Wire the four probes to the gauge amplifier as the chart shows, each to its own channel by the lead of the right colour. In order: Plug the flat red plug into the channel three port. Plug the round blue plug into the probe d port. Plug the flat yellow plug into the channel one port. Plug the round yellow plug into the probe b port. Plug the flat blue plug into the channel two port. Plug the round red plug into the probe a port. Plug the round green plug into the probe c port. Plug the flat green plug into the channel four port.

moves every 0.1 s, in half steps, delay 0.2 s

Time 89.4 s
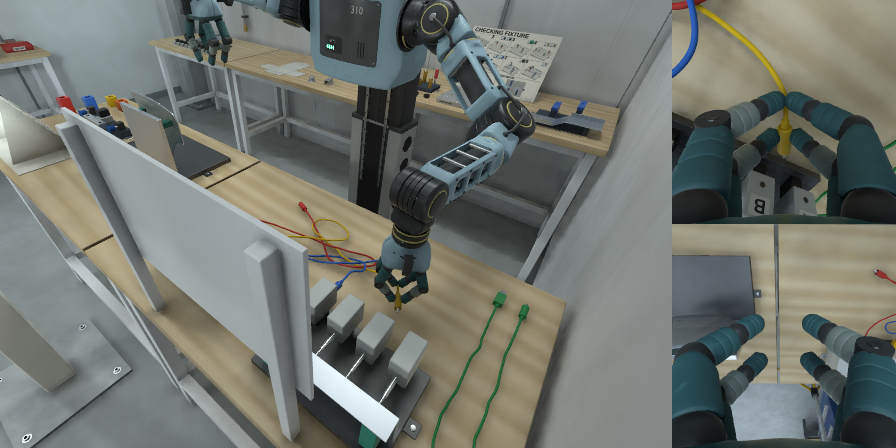C540 R425554471499600500580501441029t519477631i519522631m481523631r481477631e406517544 L535626351501600499598499483000t518508629i519494629m481489631r481512631e586568409

L510492482499540499500
L507492483499538499500r500471484
L503494484497536500500
L500496484497534500500
L496498486496528502500m500528483
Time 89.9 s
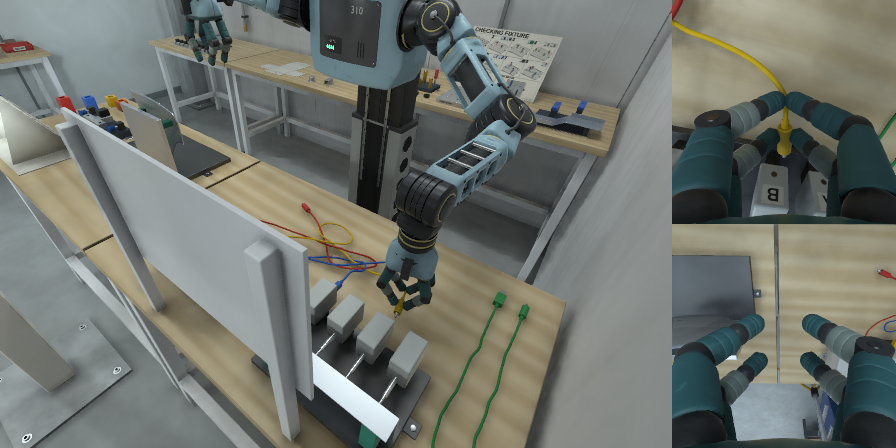C540 R425554471499600500580501441029t519477631i519522631m481523631r481477631e406517544 L537625347501600499588499452000t518508629i519494629m481489631r481512631e585566407

L495500485496522502500
L494500489497514503500
L497500495499508501500
hold
Lt500485492r500472484
